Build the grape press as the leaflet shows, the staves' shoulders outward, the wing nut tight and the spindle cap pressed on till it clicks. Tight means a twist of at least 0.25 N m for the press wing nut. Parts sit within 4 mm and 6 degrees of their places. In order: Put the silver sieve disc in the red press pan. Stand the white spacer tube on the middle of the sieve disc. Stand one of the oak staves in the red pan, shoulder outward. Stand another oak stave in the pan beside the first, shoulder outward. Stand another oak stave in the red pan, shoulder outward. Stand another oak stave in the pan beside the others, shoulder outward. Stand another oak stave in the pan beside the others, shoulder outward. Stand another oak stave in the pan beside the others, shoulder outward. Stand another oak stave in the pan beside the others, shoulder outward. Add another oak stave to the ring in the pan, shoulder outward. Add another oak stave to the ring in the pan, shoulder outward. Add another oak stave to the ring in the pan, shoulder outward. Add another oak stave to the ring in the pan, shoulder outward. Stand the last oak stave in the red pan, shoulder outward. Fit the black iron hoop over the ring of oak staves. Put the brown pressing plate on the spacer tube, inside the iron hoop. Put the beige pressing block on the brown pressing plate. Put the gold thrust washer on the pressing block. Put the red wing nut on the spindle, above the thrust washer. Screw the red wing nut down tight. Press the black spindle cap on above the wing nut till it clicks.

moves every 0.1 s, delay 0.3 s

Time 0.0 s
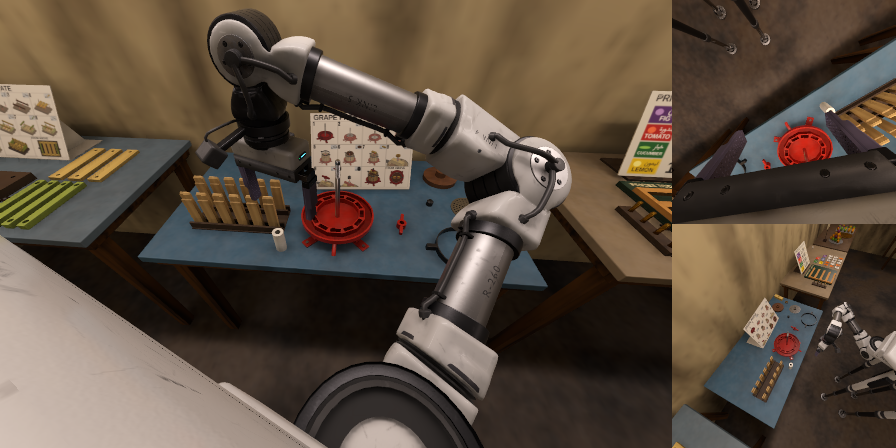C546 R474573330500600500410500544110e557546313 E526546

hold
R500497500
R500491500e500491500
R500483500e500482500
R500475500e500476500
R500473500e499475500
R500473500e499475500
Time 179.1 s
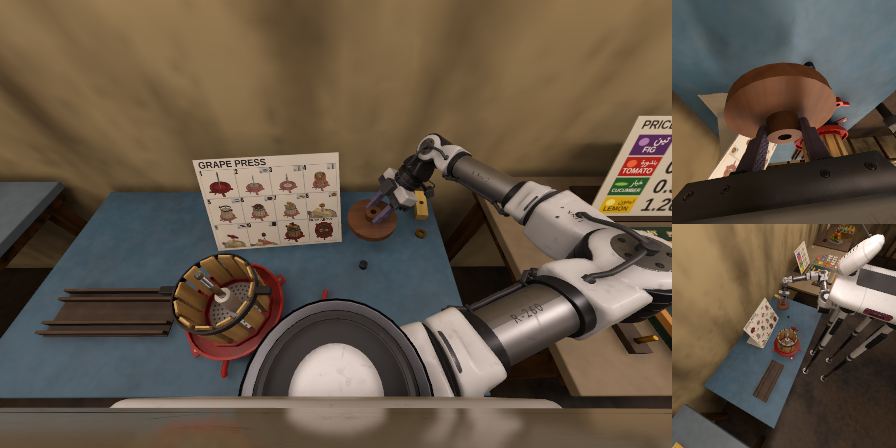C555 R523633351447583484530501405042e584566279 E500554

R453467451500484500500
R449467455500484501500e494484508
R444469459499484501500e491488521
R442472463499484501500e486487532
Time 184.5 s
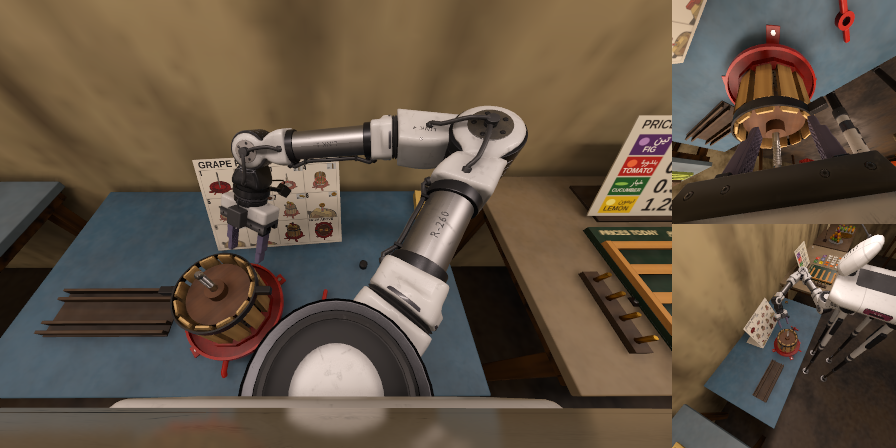C555 R451617315476586455589501454064e550553320 E500554

R558521537507495496500
R558523537507494496500
R558524536508494496500
R558523536508494496500
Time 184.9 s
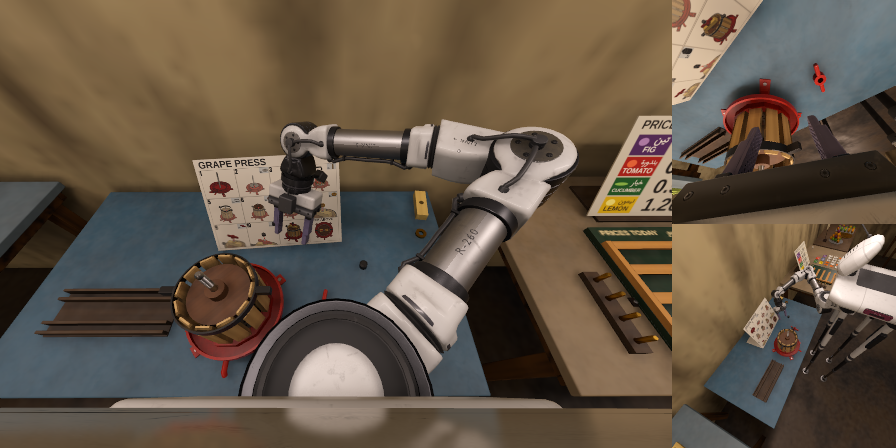C555 R477625331483591463592501461064e564555309 E500554

R560522537508495497500
R559521538508495497500
R558521538509495497500e511512488
R556520537509494497500
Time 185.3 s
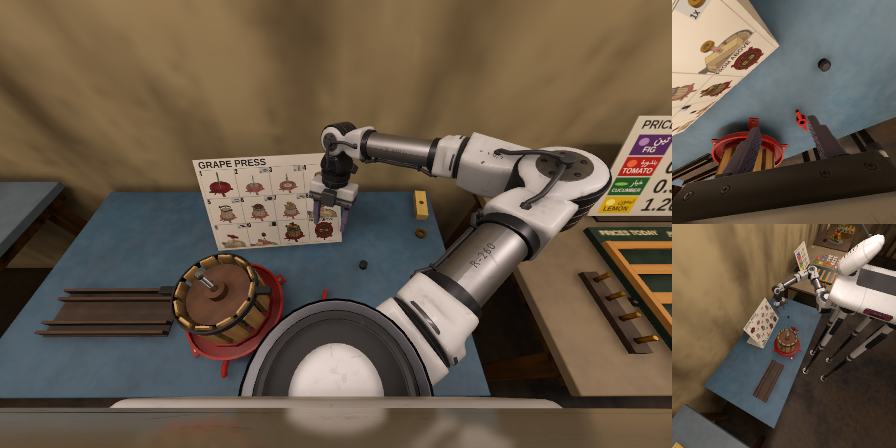C555 R500634346490595471595500468064e570557302 E500554

R557520536508494497500
R557520536508495497500
R559521537508495498500
R559520537508495498500
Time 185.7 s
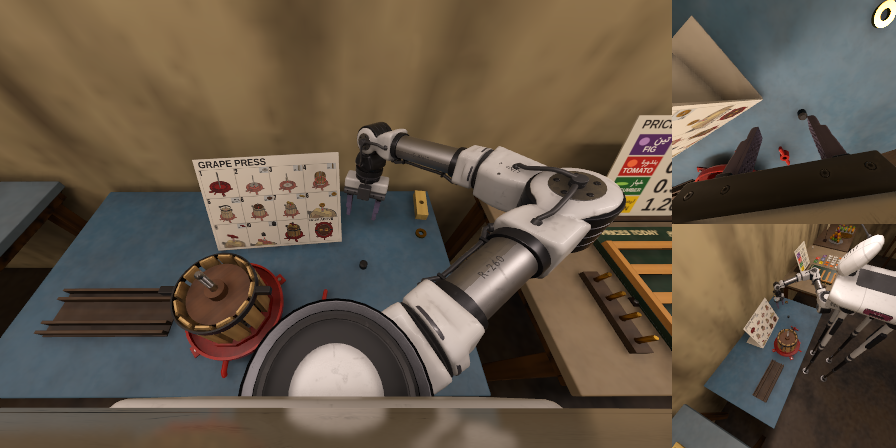C555 R523641360495598481597500476064e574562298 E500554

R558520536508495498500
R556520537508495498500
R555521538507496498500
R556522539506496498500
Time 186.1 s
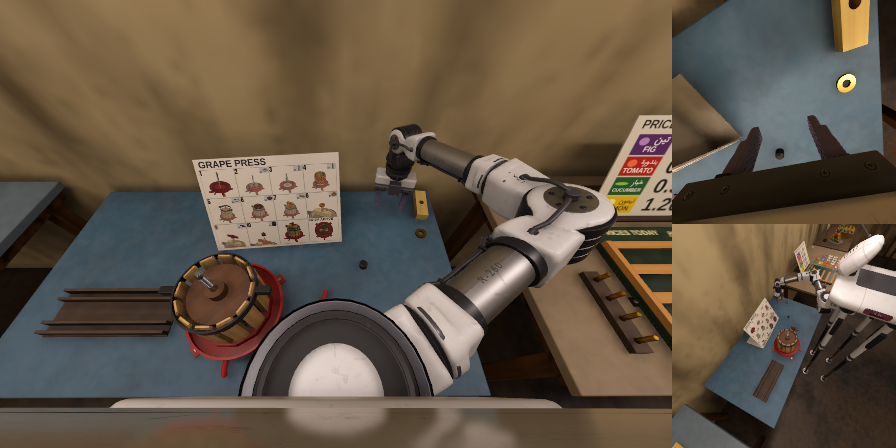C555 R546649375498600490598500482064e575567297 E500554

R556522538505497499500
R549522533504498499500
R536522524
R521518514
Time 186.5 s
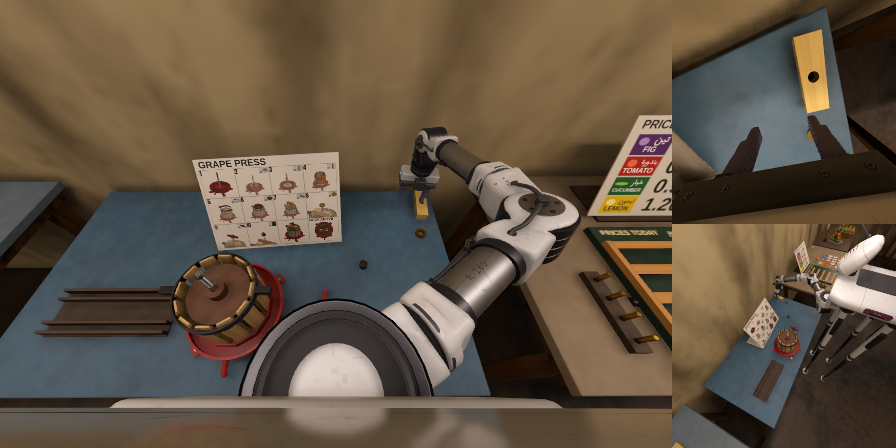C555 R569657389499600498599500487064e571576303 E500554

R510510506
hold
R500501501
hold
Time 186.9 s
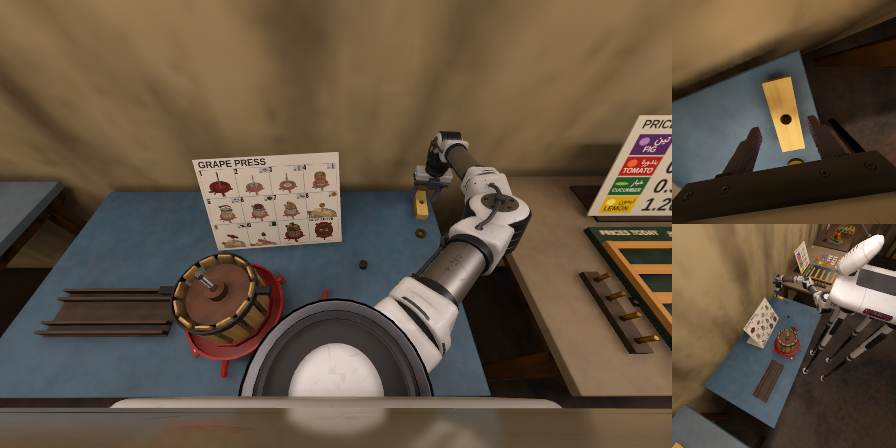C555 R579664396500600500599500488064e566583309 E500554

hold
hold
hold
R501511499
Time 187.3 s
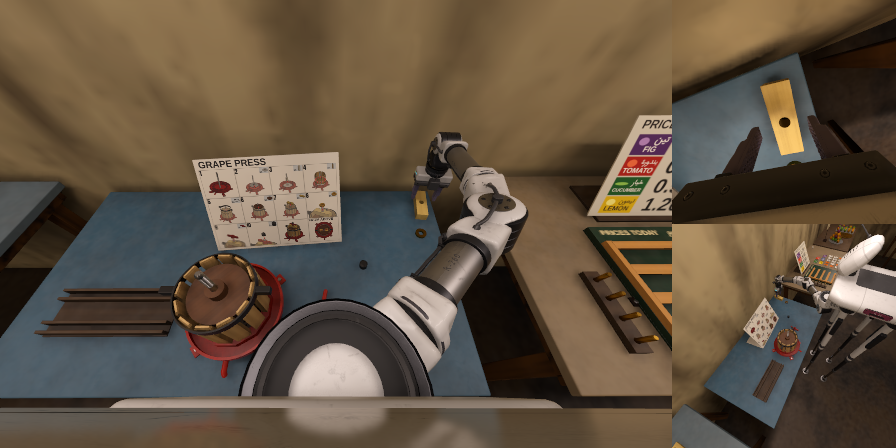C555 R579664396500600500599500488064e566583310 E500554

R502522498
R502526498
R501519500
R500511500
hold
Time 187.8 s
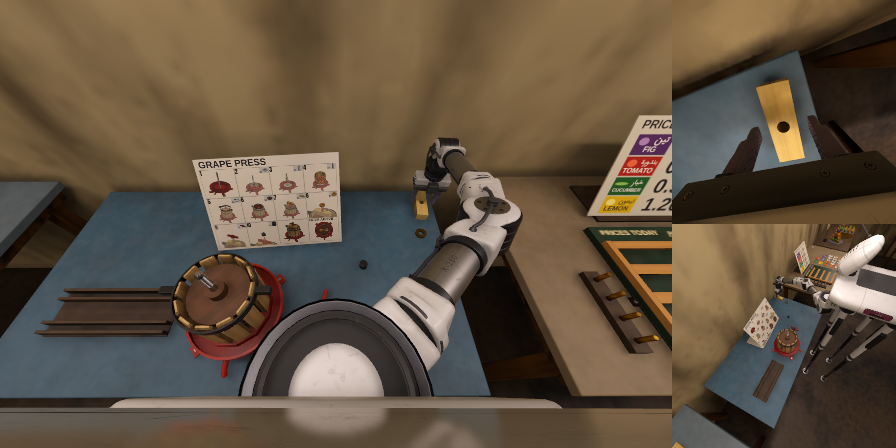C555 R580671395500600500599500488064e565587310 E500554

hold
R500500500500500500460
R500500500500500500460
R499500500500500500460
R499500500500500500460
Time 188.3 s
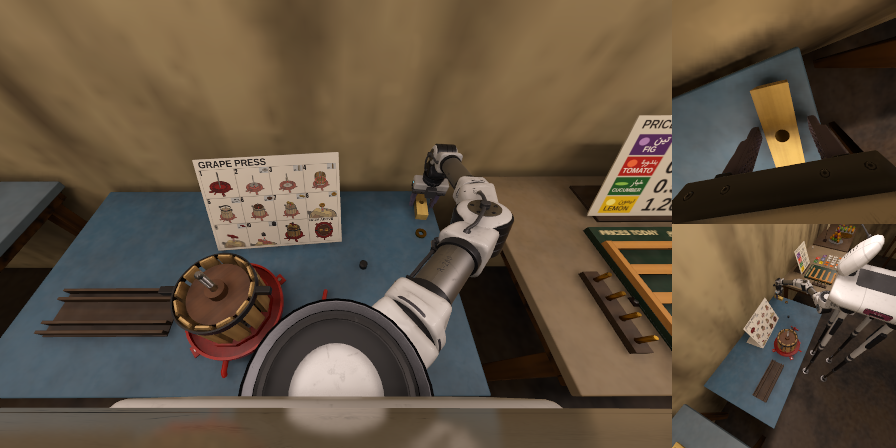C555 R580673396500600500599500488064e564588311 E500554

R500500500500500500460
hold
hold
hold
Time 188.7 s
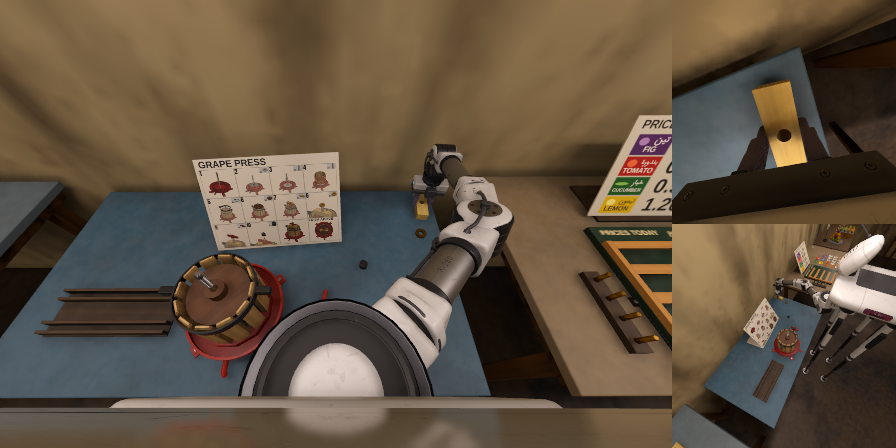C555 R580673396500600500599500488039e564588311 E500554

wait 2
R496486497500498500500
R489473493500496500500
R474464483500492500500
R459466471500488501500
R449468465500484501500
R445469463499482501500
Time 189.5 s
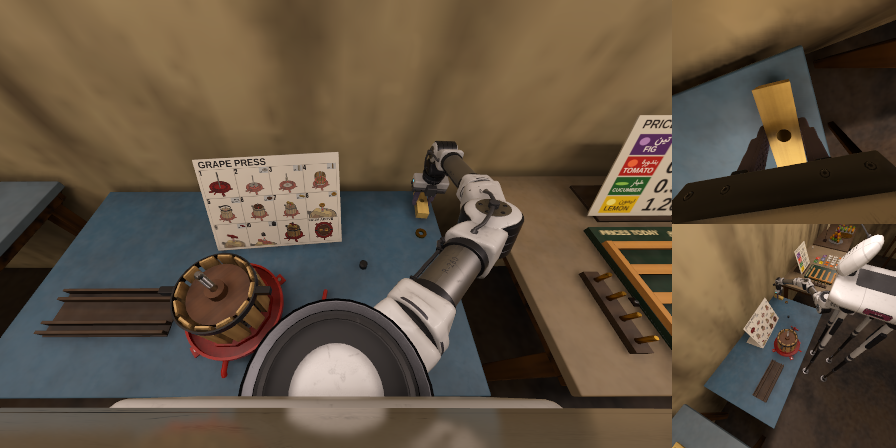C555 R577667394501600500600499492039e569582306 E500554

R441470464499481500500
R440471465499481500500
R441473465499480501500
R443474465499479501500
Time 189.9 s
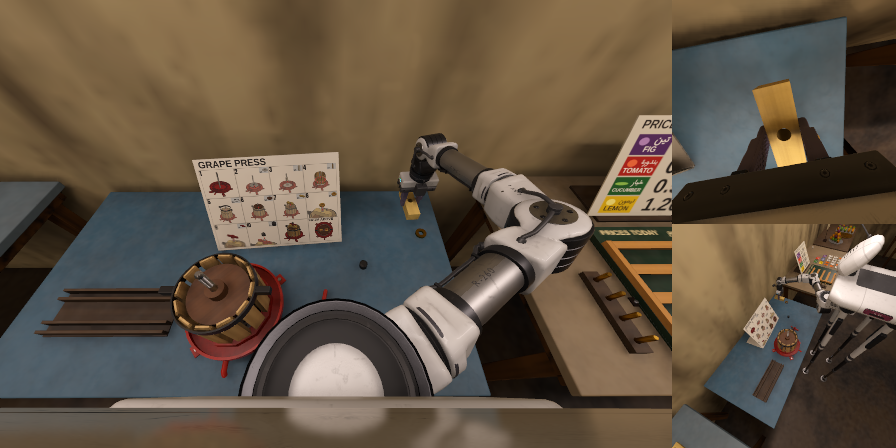C555 R557654380500600501599500514039e577570294 E500554

R444472465499479501500e500483495
R445470465499479500500
R446470464500478500500
R446473463500478500500
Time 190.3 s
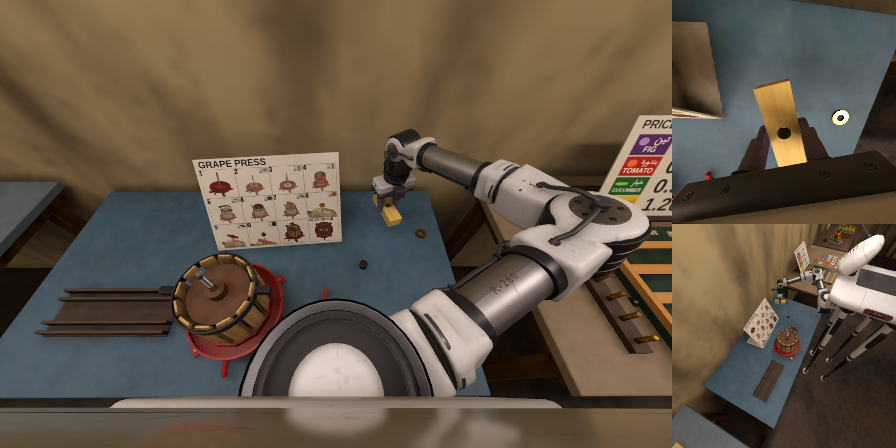C555 R534643366500600500591499540039e578561290 E500554

R445474463499478501500
R443475462499478501500
R443476463499478501500
R443476464500478500500
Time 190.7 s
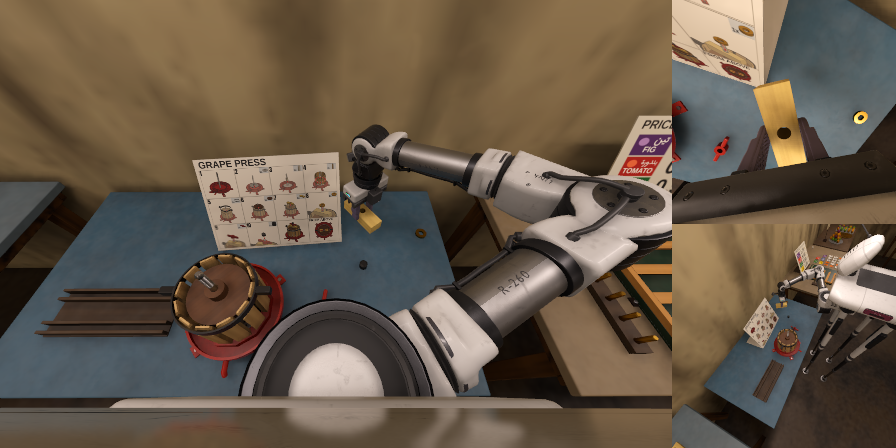C555 R512632352501600501576499565039e576554291 E500554

R444473464500478500500
R445471464500479500500
R445471462499480501500e469490531
R443473461499480501500e464504540
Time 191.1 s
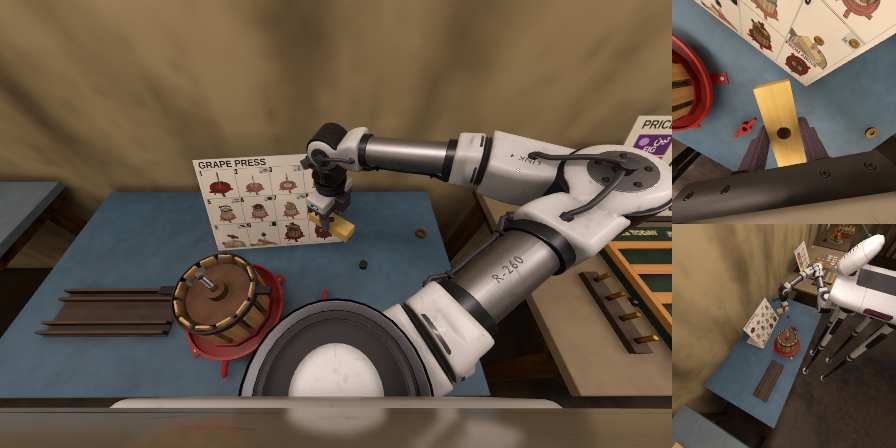C555 R490623337501600501553499585039e569547299 E500554

R442474462499480501500e457504543
R442474464500481500500e449495541
R444473464500483500500e442498540
R445473464500484500500e438498536
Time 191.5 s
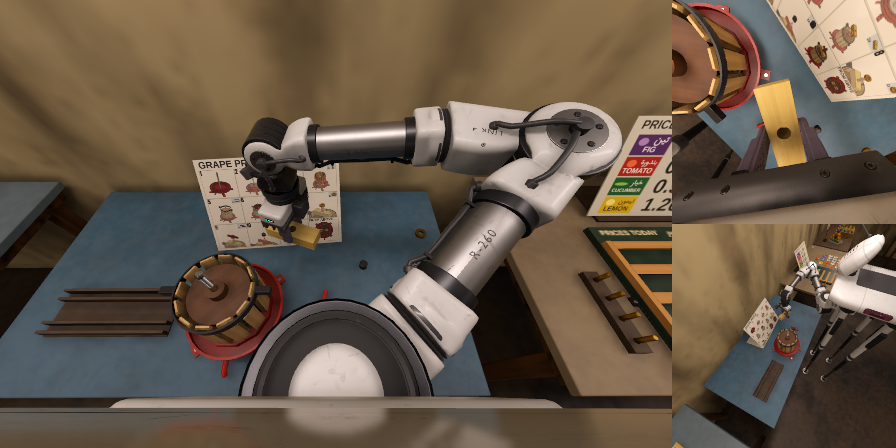C555 R468612321500600500527500596039e555546314 E500554

R446478464499488501500e435493528
R448486466499493501500e433499525
R460500473e445508519
R474512484500499500500e464510513
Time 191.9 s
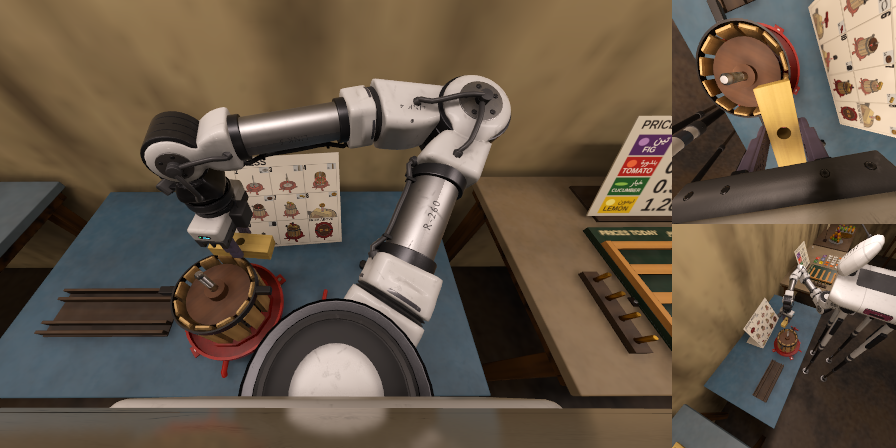C555 R446601307501600501503499600039e531543327 E500554

R489513494
R497505498
hold
hold
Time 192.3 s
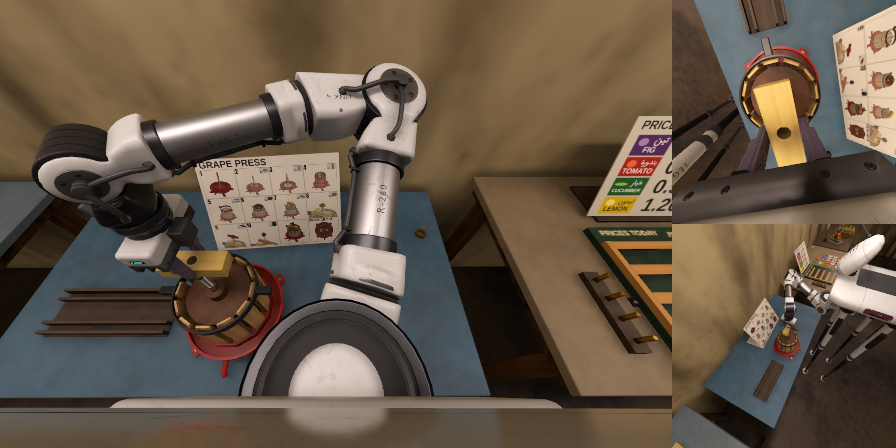C555 R432602298501600500499500600039e514546333 E500554

R500500500
R499502500
R498507499
R498511498
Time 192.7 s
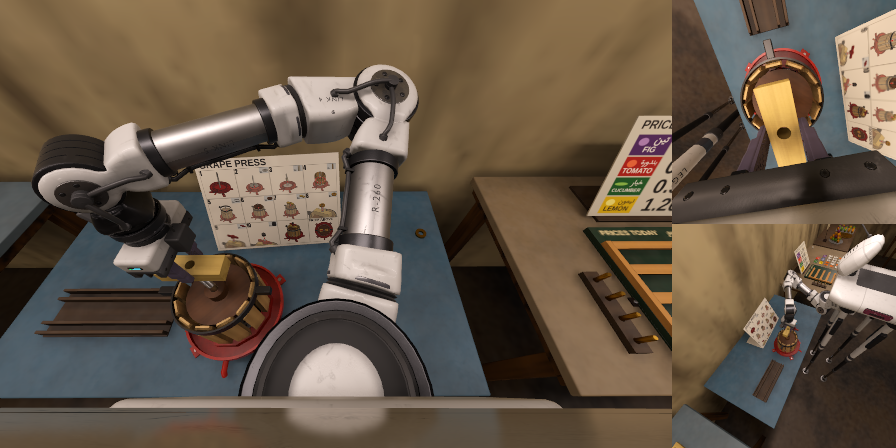C555 R431602297500600500499500600039e514546333 E500554

R498513498500501501500
R499517499
R501524499
R501531499
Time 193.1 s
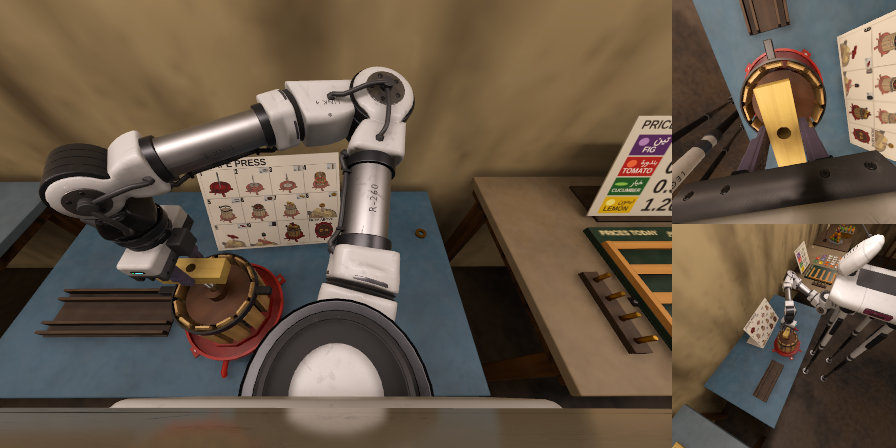C555 R431606297500600500500500600039e513547334 E500554

R501533500
R500529500
R500521499
R499513499
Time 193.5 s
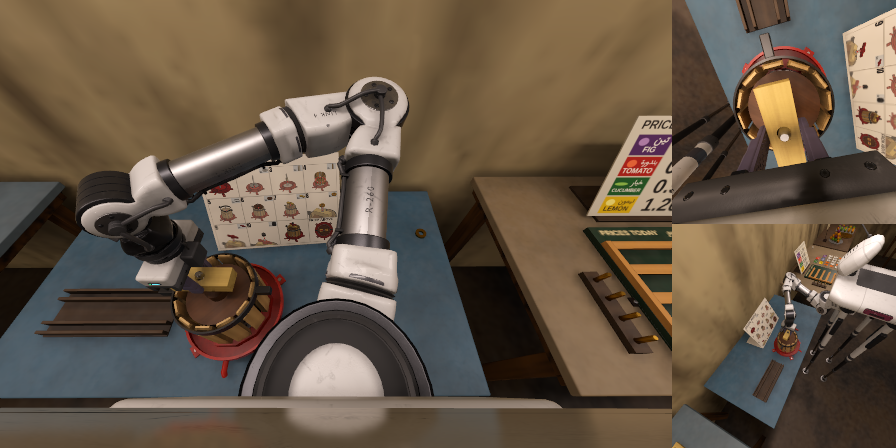C555 R431618297500600500500500600039e513551335 E500554

hold
hold
R500501500499500500524
hold
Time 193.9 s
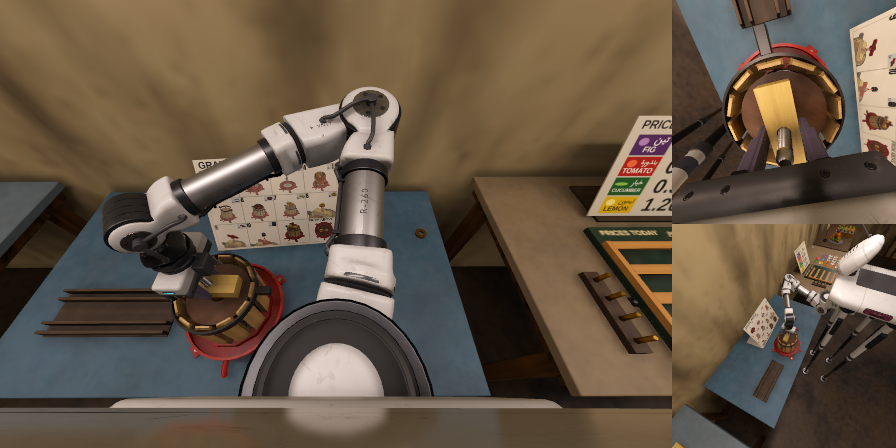C555 R431624297500600500500500600039e511554336 E500554

R500501499500500500500
hold
hold
hold
R500497501
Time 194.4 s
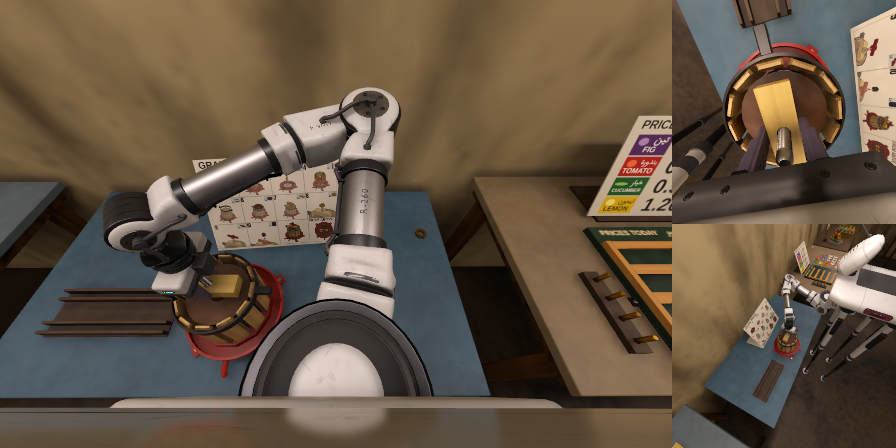C555 R431624297500600500500500600040e511554336 E500554

R501484501
R504471501500499500500
R514470506500498500500
R526479512500497500500
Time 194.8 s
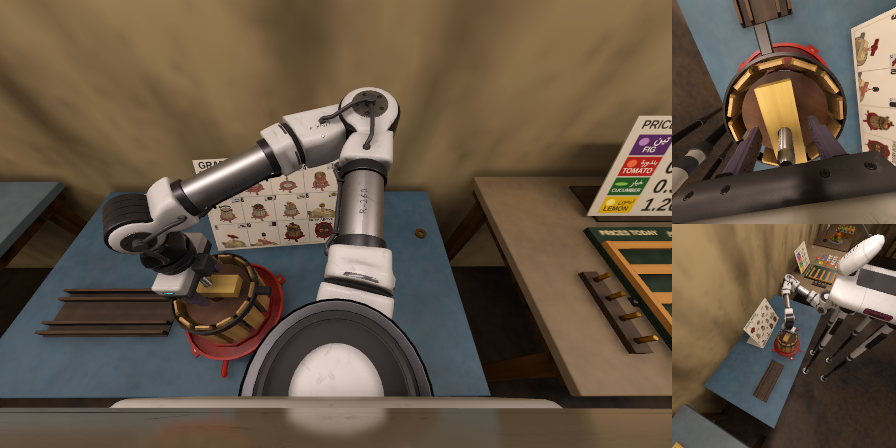C555 R431623296500600500500500600063e512553336 E500554

R542494521500496500500
R554507525500495500500e569520481
R559519528500494499500
R559525529500493499500
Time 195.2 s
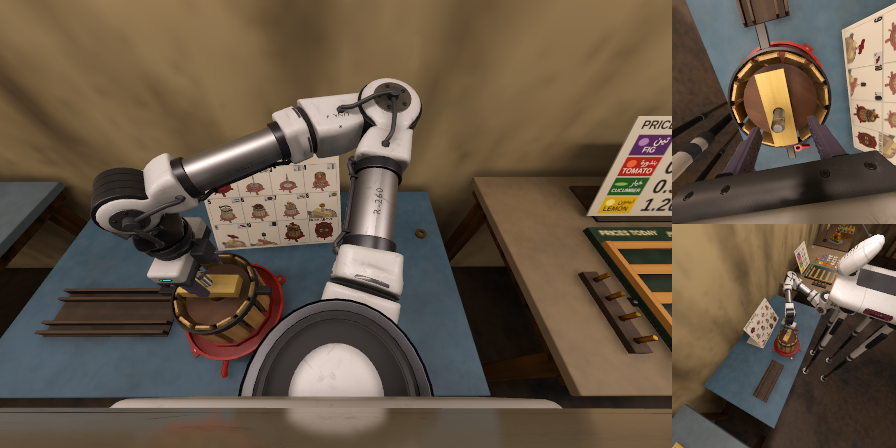C555 R438613300499600500497500600063e526551332 E500554

R558526529500493499500
R559524529500493500500
R559522529500493500500
R560522530500493499500
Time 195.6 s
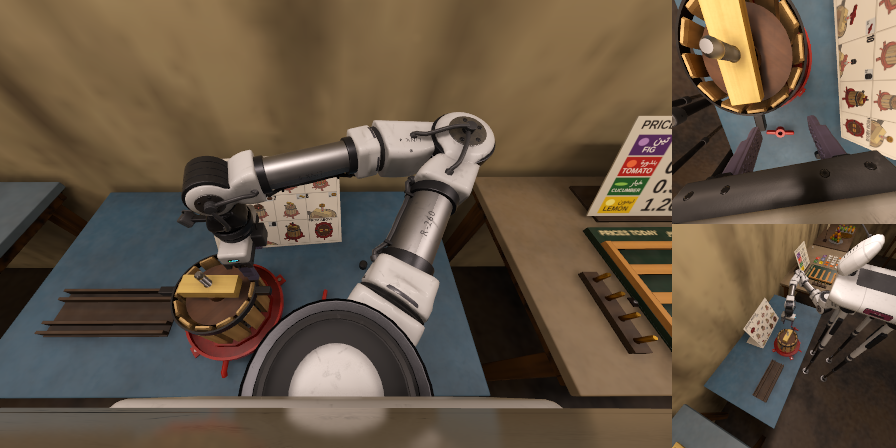C555 R461621311500600500488500599063e554562319 E500554

R560523530500493499500
R560523530501492499500
R559524529501492500500
R559524528500492500500
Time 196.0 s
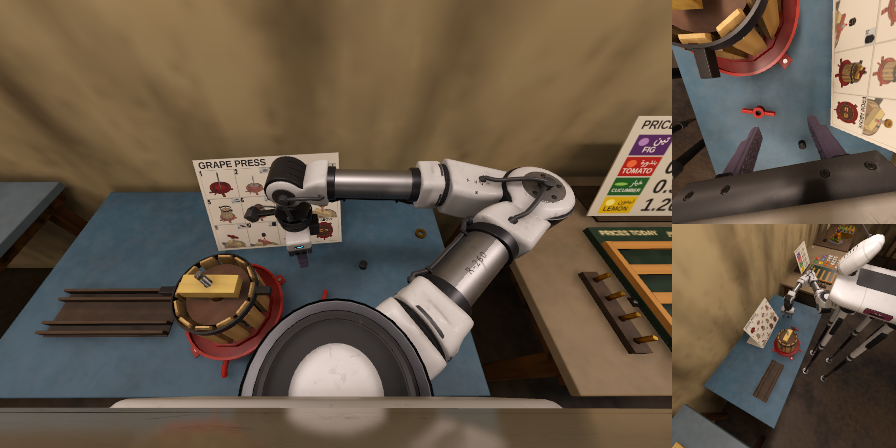C555 R485630323500600499479501598063e574569299 E500554

R560524528500493499500e516512464
R561523528501493499500
R561524528501493499500
R561524528500493500500
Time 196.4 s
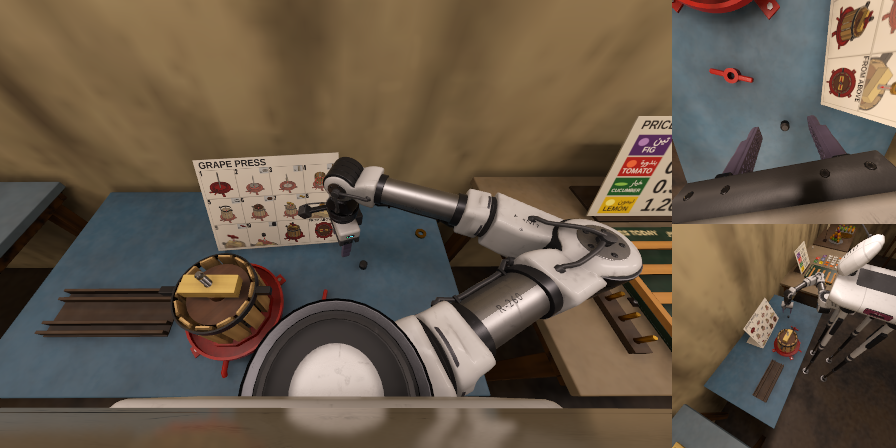C555 R508639334499600499468500595063e583574281 E500554

R560523527500493500500
R560523527501493500500
R560525527501493499500
R561526529501494499500e498514504
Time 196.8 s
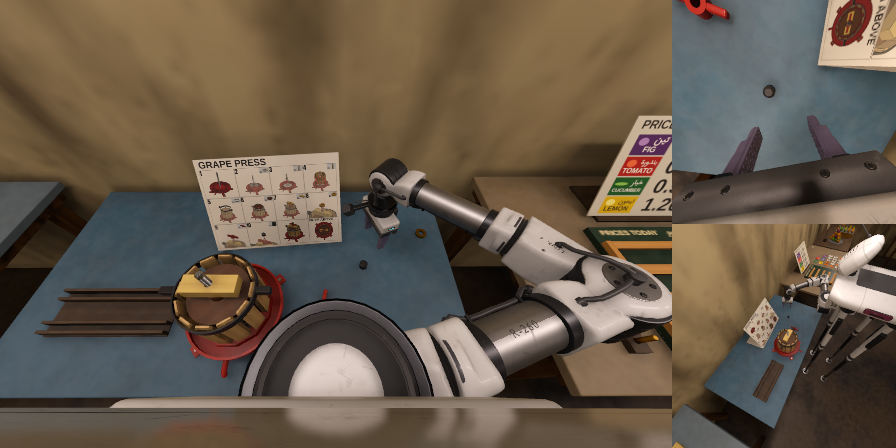C555 R533649345499600499459500591063e586578273 E500554

R561526529500495499500e497515507
R560526527500497500500e496515510
R548524522e495514512
R532522516501499499500
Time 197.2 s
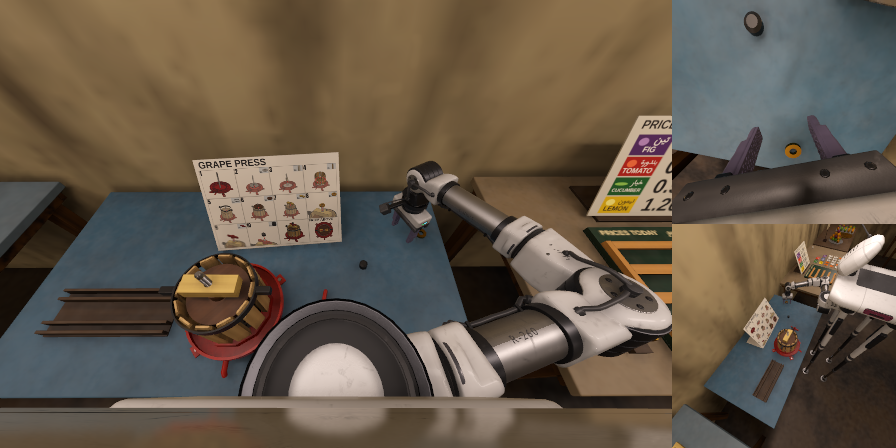C555 R557659356500600500451500587063e586583273 E500554

R515514509
hold
hold
R499499501
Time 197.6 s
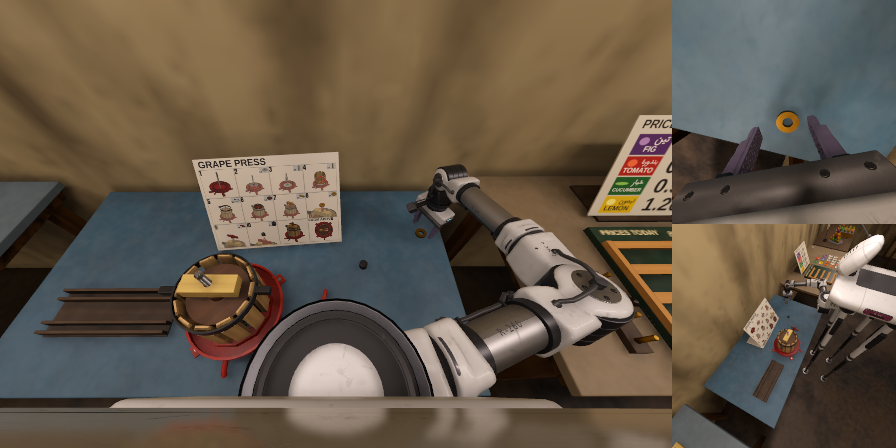C555 R575668363500600500449500586063e584587277 E500554

hold
R499504502
R497512504
R497518504
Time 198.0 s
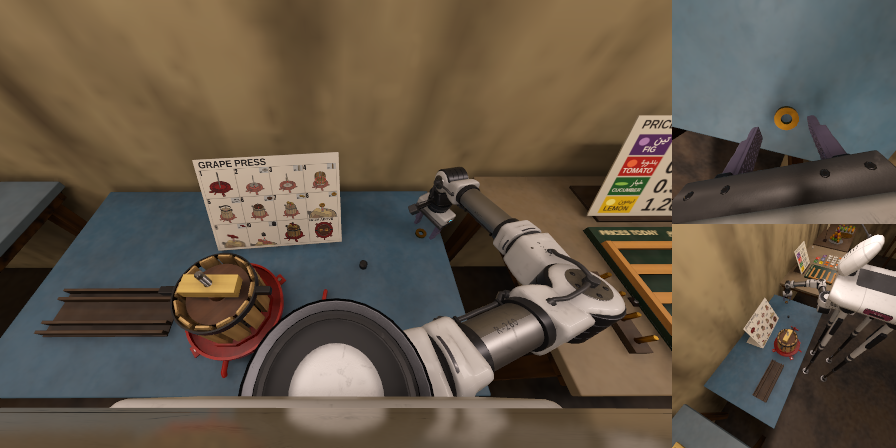C555 R575669364500600500449500586063e584587277 E500554

R498517503
R499512501
hold
hold
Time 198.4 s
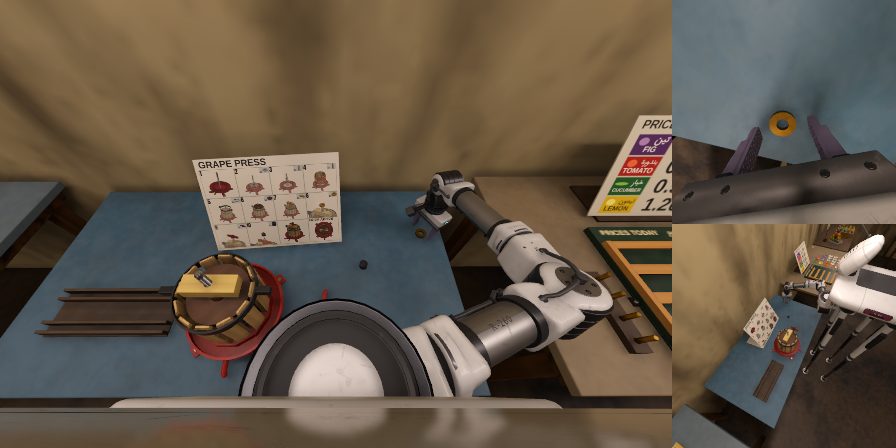C555 R574674365500600500449500586063e583590279 E500554

hold
R500500500500500501460
R500500500500500501460
R500500500500500500460
R500500500500500500460
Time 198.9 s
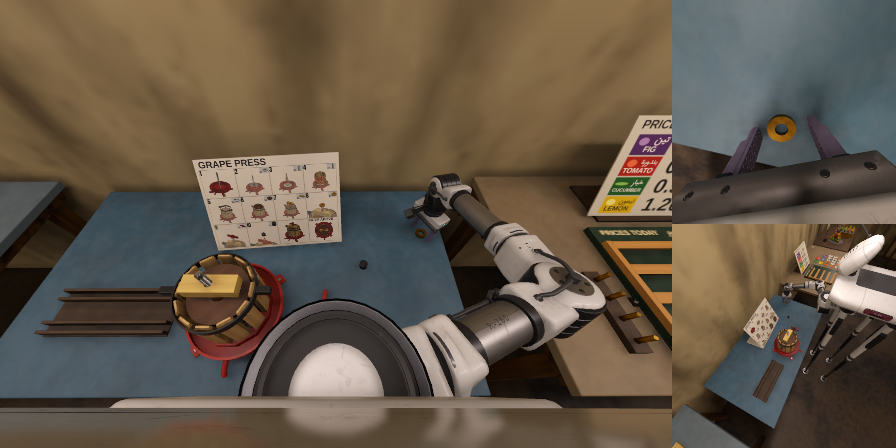C555 R574676365500600500449500586063e583591279 E500554

R500500500500500500460
hold
hold
hold
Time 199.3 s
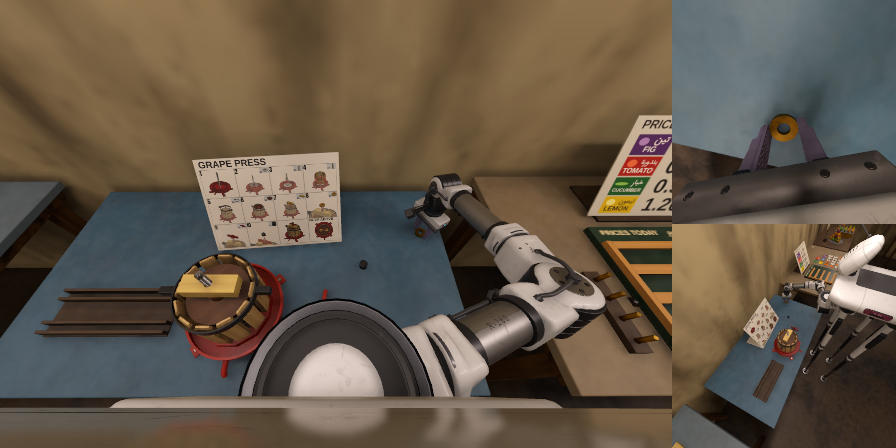C555 R574676365500600500449500586036e583591279 E500554

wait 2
R495488498500501500500
R488476495500502500500
R473468487500503500500
R458469479500504500500
R446469474500505500500e506484486
R442468472500506500500e504486490
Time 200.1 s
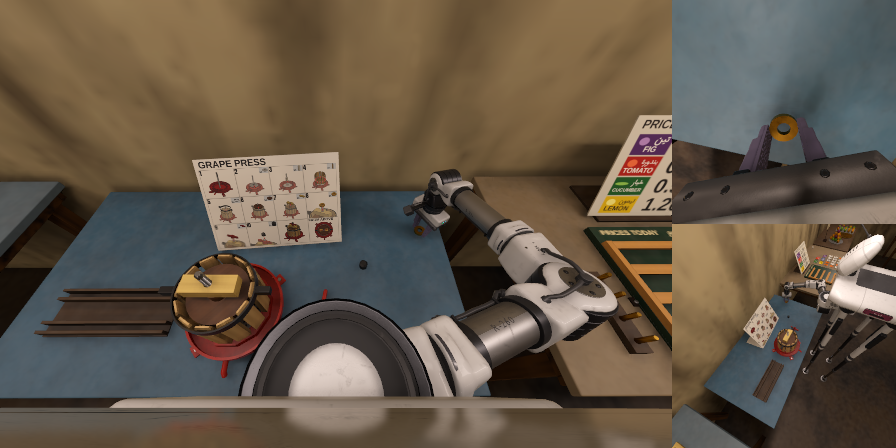C555 R569668363500600500451500587036e584587277 E500554

R441467471499507501500e503487493
R441468471499507501500e501488499
R442471473499507501500
R443474475499507500500
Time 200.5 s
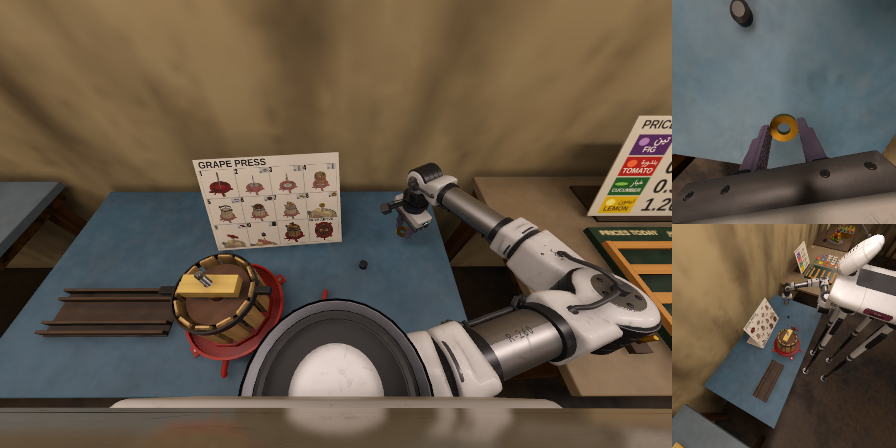C555 R547656352500600501458499591036e586581272 E500554

R442473475499507500500
R440470475500507500500
R440468473500507501500
R440468473500507501500
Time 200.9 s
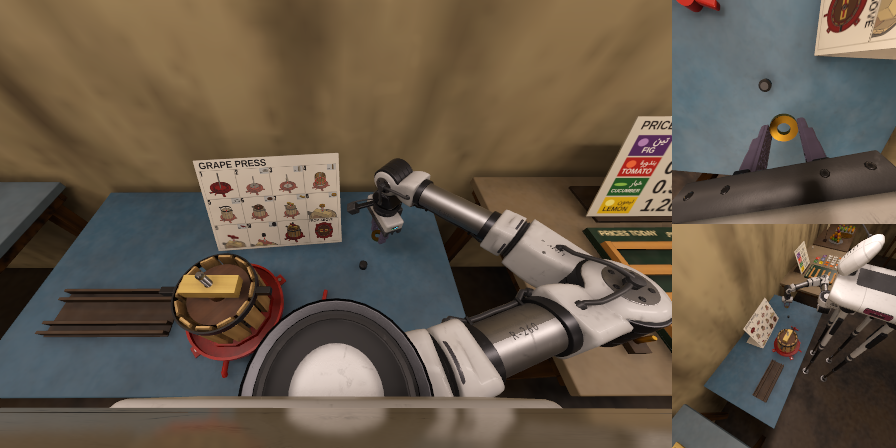C555 R524645342500600500467500594036e585576276 E500554

R441468471499507501500
R442468470499507500500
R442468471500507500500
R442469473500507500500
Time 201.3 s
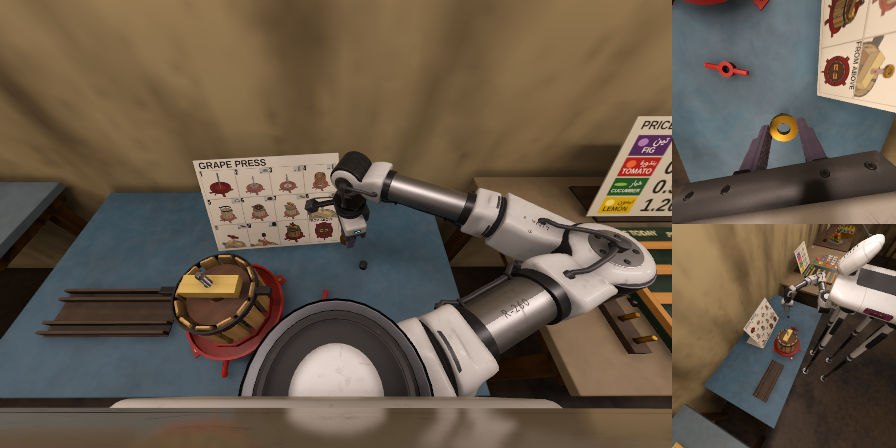C555 R501632331500600501477499597036e580570288 E500554

R441471473500507501500
R441472472499507501500
R441471470499507501500
R441470470499506501500
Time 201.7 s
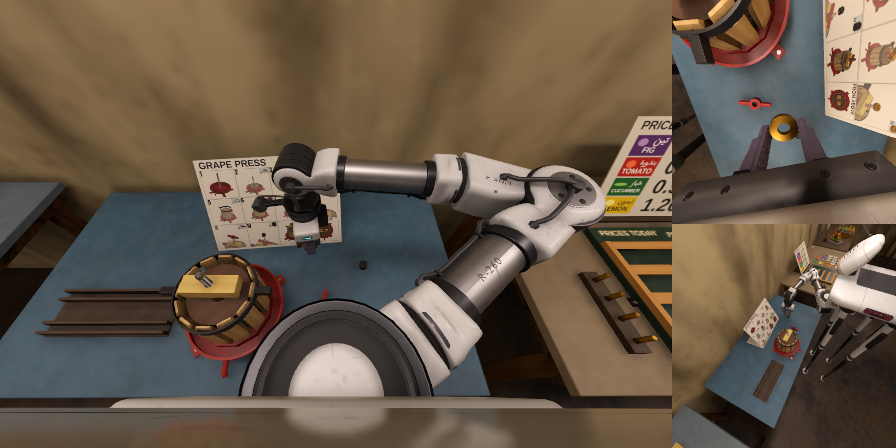C555 R478620319501600501486499599036e567560307 E500554

R441470472500506501500
R442471474500505500500
R442477473500504500500e431489529
R445486473e431500525
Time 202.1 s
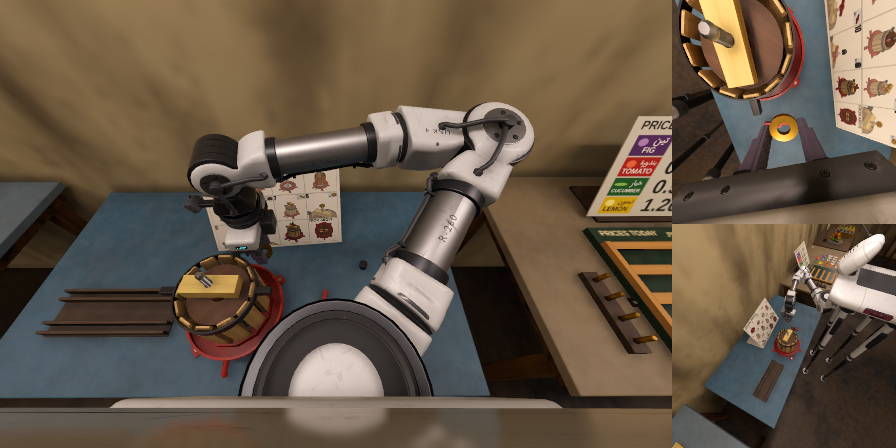C555 R458610309500600500494500600036e550551320 E500554

R457501479499501501500e446504517
R473511488e466501508
R488511495
R496505499
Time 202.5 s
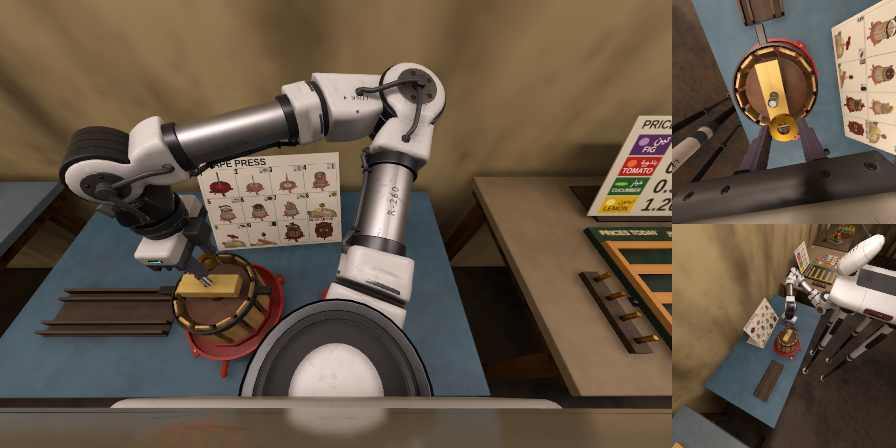C555 R434602297501600500499500600036e517544332 E500554

hold
hold
R500505500501500501500
R501511501
